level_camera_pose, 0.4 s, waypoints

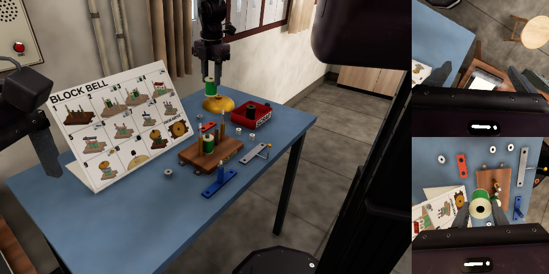R 17 322 821, 0 100 0, 76 0 -65, 40. L -220 224 205, 0 100 0, -29 0 -96, 110. Base. Camera 1382, 0 56 83, 100 0 0
R504581455500600500576500435040 L445556301500600500471500404110 B500500500

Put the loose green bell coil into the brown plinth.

R509580440500600500576500435031
